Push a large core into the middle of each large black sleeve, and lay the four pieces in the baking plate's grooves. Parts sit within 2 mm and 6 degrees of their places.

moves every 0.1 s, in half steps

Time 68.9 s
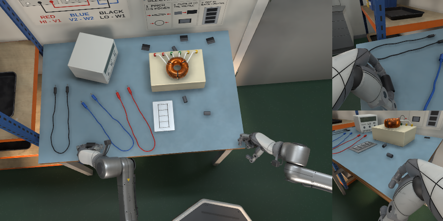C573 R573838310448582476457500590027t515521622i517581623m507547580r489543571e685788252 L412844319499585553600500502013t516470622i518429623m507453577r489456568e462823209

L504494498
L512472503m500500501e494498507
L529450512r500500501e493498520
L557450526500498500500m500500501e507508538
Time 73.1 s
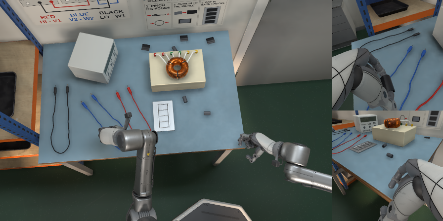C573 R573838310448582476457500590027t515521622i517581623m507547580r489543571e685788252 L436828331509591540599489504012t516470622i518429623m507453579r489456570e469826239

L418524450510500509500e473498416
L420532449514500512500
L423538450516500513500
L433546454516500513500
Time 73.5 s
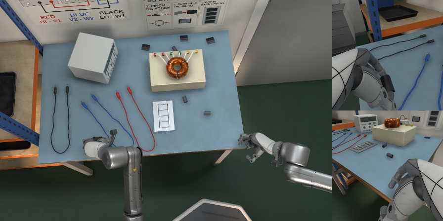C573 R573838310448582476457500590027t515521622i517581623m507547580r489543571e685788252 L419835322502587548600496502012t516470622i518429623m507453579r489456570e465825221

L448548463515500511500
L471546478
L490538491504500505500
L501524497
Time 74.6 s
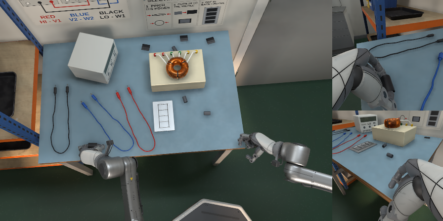C573 R573838310448582476457500590027t515521622i517581623m507547580r489543571e685788252 L413845318498585553600501502012t516470622i518429623m507453579r489456570e468825211

Le493498499
hold
L499498498
hold
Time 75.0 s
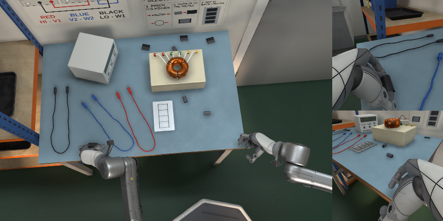C573 R573838310448582476457500590027t515521622i517581623m507547580r489543571e685788252 L414845319498585553600501502012t516470622i518429623m507453579r489456570e467825211

Lt500500499i500501500
Lt500499500i500501500
Lt500501500i500499500
hold
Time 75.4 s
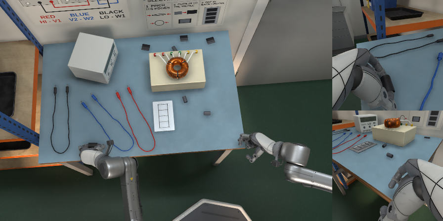C573 R573838310448582476457500590027t515521622i517581623m507547580r489543571e685788252 L414845319498585553600501502013t516471622i518429623m507453579r489456570e467825211

Lt500502500i500498500
Lt500502500i500498500
Lt499505500i499494500
Lt499508500i499490500r500500501
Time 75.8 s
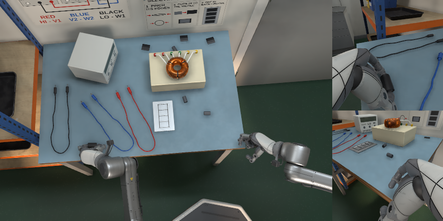C573 R573838310448582476457500590027t515521622i517581623m507547580r489543571e685788252 L414845319498585553600501502017t516473622i518426623m507453579r489456570e467825211

Lt499508500i498487500m500500501
Li498489500
hold
Lt500501500
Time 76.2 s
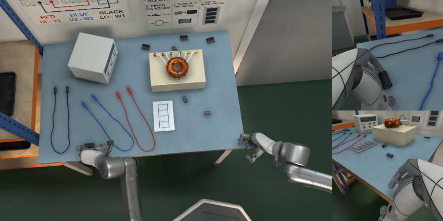C573 R573838310448582476457500590027t515521622i517581623m507547580r489543571e685788252 L414845319498585553600501502032t515481622i516413623m507453580r489456571e467825211

L497498497
L488498498i500501500
L488496498i500502500
L493494499i500503500
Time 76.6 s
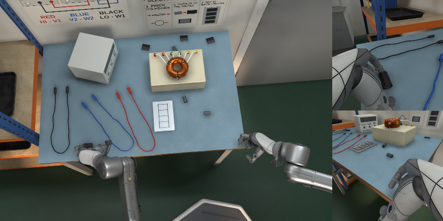C573 R573838310448582476457500590027t515521622i517581623m507547580r489543571e685788252 L412844319498585553600501502031t515481622i516414623m507453580r489456571e466825211

L500480496i500503500
L504458490i500503500
L506454478
L504468464
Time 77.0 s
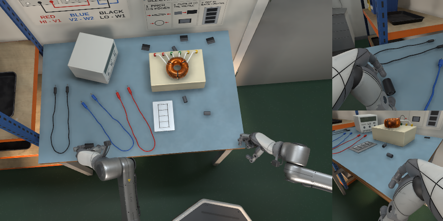C573 R573838310448582476457500590027t515521622i517581623m507547580r489543571e685788252 L412838317498585553600501502030t514481622i516417623m507453580r489456571e465824210

L502486462i500501500
hold
hold
hold
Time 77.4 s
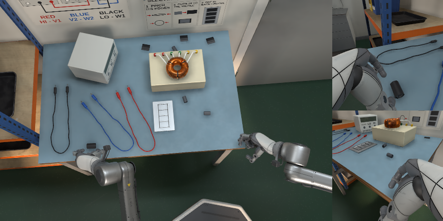C573 R573838310448582476457500590027t515521622i517581623m507547580r489543571e685788252 L412837312498585553600501502030t514481622i516417623m507453580r489456571e465824206

hold
L497506512i500501500
L494514526500498500500t500496500i500504499m500500499r500500499e493502529
L494522531499496498500t500499500i500501500m500499500r500501501
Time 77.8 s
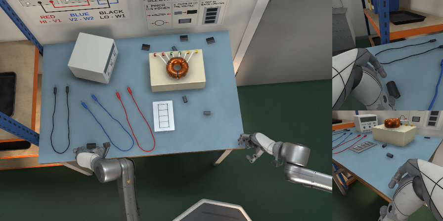C573 R573838310448582476457500590027t515521622i517581623m507547580r489543571e685788252 L412838315498585553600501502028t515480622i517419623m507453580r489456571e465824209

L495528524t500499500i500502500m500499500
L497526512502498499500t500501500i500499501m500500501r500500501
L499520503i500499500
L501510497
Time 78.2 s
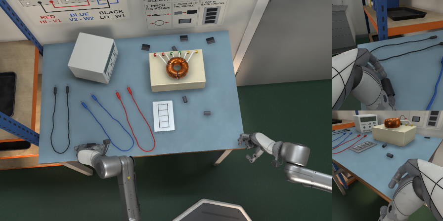C573 R573838310448582476457500590027t515521622i517581623m507547580r489543571e685788252 L411844318498585553600500504028t515480622i517419623m507453581r489456572e466825212

hold
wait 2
Lt500497500i500503500
Lt501495500i501505500
hold
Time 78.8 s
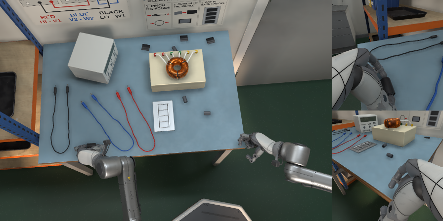C573 R573838310448582476457500590027t515521622i517581623m507547580r489543571e685788252 L411844318498585553600500504026t515479622i517420623m507453581r489456572e466825212

Lt501496500i501505500
Lt501496500i500504500
Lt500499500i500501500m500500499
Lt500496499i500504499m500500498r500500498
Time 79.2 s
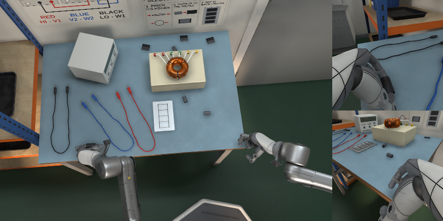C573 R573838310448582476457500590027t515521622i517581623m507547580r489543571e685788252 L411844318498585553600500504018t516473622i518426623m507453581r489456572e466825212

Lt501493498i501507498m500500496r500500497
Lt501493498r500500497
Lt500497500i500503500m500500497r500500497
Lt500501501i500499501m500500497r500500497
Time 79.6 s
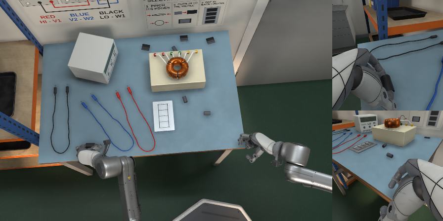C573 R573838310448582476457500590027t515521622i517581623m507547580r489543571e685788252 L411844318498585553600500504012t516469621i518430622m507453576r489456568e466825212

Lm500500498r500499498
Lt500501500m500500501r500500501
Li500499500m500500503r500500502
Lt500499500i499500500m500500503r500500503
